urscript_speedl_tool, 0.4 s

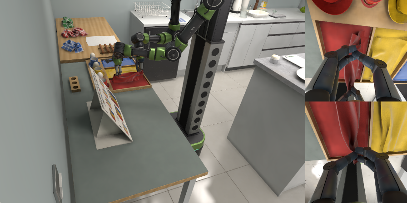R -36 794 1451, 0 100 3, -37 -3 93, 0, tips 0 -5 141, 12 6 144, -12 7 144. L -194 801 1392, -1 100 3, -37 -3 93, 0, tips 0 -1 140, 12 -6 146, -12 -3 144. Base. Camera 1685, 5 60 80, 100 -8 0

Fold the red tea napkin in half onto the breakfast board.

speedl(in_tool([-0.003, -0.060, 0.024, -0.11, 0.01, 0.09]), a=5) # right
rq_move(255) # right
set_thumb([0.000, 0.000, 0.000]) # right
set_index([0.000, 0.000, 0.000]) # right
set_middle([0.000, 0.000, 0.000]) # right
speedl(in_tool([0.001, -0.038, 0.028, -0.10, -0.01, 0.09]), a=5) # left
rq_move(255) # left
set_thumb([0.000, 0.000, 0.000]) # left
set_index([0.000, 0.000, 0.000]) # left
set_middle([0.000, 0.000, 0.000]) # left
set_base([0.000, 0.000, 0.000])
